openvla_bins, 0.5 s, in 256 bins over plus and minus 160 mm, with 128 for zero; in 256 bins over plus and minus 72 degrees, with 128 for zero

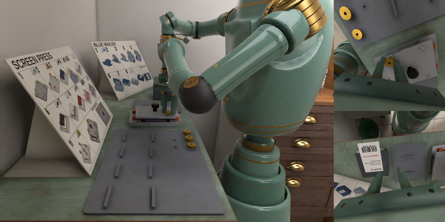R -1 -202 1173, -5 95 31, 19 31 -93, 40. L 6 -2 897, -4 95 31, -86 -20 47, 26. Base. Camera 334, 5 -95 -31

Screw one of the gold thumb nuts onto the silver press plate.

128 128 128 128 128 128 93 128 128 128 124 197 151 55 128 128 128
